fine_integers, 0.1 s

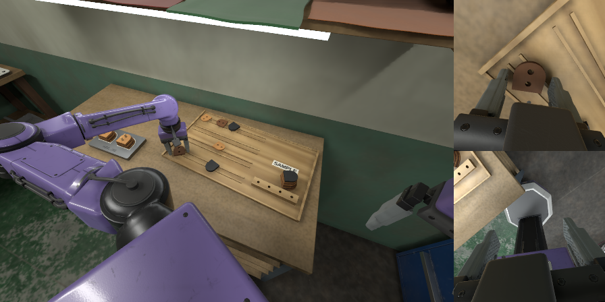R 326 -66 328, 0 0 -100, 0 -100 0, 94. L 254 543 30, 0 0 -100, 88 -47 0, 59. Base. Head 50 51. Camera 99 59 599, 41 48 -78, 77 -64 0
32615,-6563,32785,31412,0,-2,9400,25412,54320,2968,26949,16112,-24,5948,0,0,0,8712,8881

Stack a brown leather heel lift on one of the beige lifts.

32603,-6604,32782,31411,-4,-2,9400,25364,54319,2631,26951,16107,19,5948,-2,-3,-2,8704,8876
